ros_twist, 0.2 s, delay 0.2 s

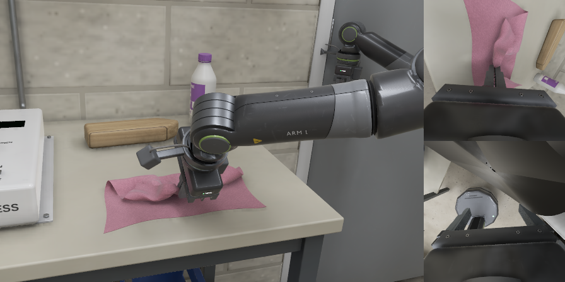R 325 -234 855, 0 0 -100, 0 -100 0, 110. L 450 515 851, 44 -41 -80, 58 -54 61, 2. Camera 129 1100 1207, 40 -84 -37, -89 -44 6

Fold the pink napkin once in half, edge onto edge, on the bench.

right_twist: {linear: {x: 0.000, y: 0.000, z: 0.000}, angular: {x: 0.00, y: 0.00, z: 0.00}}
right_gripper: {position: 0.110}
left_twist: {linear: {x: 0.000, y: 0.000, z: 0.000}, angular: {x: 0.00, y: 0.00, z: 0.00}}
left_gripper: {position: 0.000}
